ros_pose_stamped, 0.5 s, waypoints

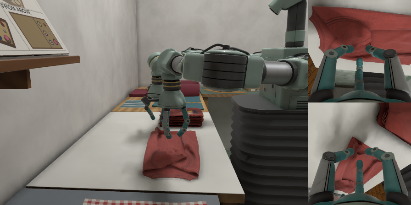R 542 -71 77, 0 0 -100, -100 -4 0, 32, tips 0 -24 146, 21 12 147, -21 12 147. L 470 191 90, 0 0 -100, 63 -77 0, 34, tips 0 25 147, 21 -13 147, -21 -12 147. Base. Camera 419 1055 368, 12 -97 -20, -99 -12 -2
right_pose: {position: {x: 0.5425, y: -0.0711, z: 0.0769}, orientation: {x: -0.722, y: 0.692, z: 0.000, w: 0.000}}
right_gripper: {position: 0.0321}
right_thumb: {thumb_x: 0.0000, thumb_y: -0.0243, thumb_z: 0.1463}
right_index: {index_x: 0.0208, index_y: 0.0119, index_z: 0.1469}
right_middle: {middle_x: -0.0207, middle_y: 0.0120, middle_z: 0.1468}
left_pose: {position: {x: 0.4696, y: 0.1908, z: 0.0900}, orientation: {x: -0.942, y: -0.336, z: 0.001, w: 0.001}}
left_gripper: {position: 0.0335}
left_thumb: {thumb_x: 0.0000, thumb_y: 0.0251, thumb_z: 0.1466}
left_index: {index_x: 0.0211, index_y: -0.0125, index_z: 0.1465}
left_middle: {middle_x: -0.0213, middle_y: -0.0124, middle_z: 0.1466}
base: {forward: 0.0000, left: 0.0000, turn_left: 0.000}

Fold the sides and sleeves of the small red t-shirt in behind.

right_pose: {position: {x: 0.5465, y: -0.0707, z: 0.0637}, orientation: {x: -0.722, y: 0.692, z: 0.000, w: 0.000}}
right_gripper: {position: 0.0320}
right_thumb: {thumb_x: 0.0000, thumb_y: -0.0244, thumb_z: 0.1462}
right_index: {index_x: 0.0210, index_y: 0.0119, index_z: 0.1468}
right_middle: {middle_x: -0.0203, middle_y: 0.0114, middle_z: 0.1468}
left_pose: {position: {x: 0.4888, y: 0.1679, z: 0.0845}, orientation: {x: -0.888, y: -0.460, z: -0.002, w: 0.001}}
left_gripper: {position: 0.0340}
left_thumb: {thumb_x: 0.0000, thumb_y: 0.0248, thumb_z: 0.1465}
left_index: {index_x: 0.0214, index_y: -0.0128, index_z: 0.1466}
left_middle: {middle_x: -0.0216, middle_y: -0.0124, middle_z: 0.1466}
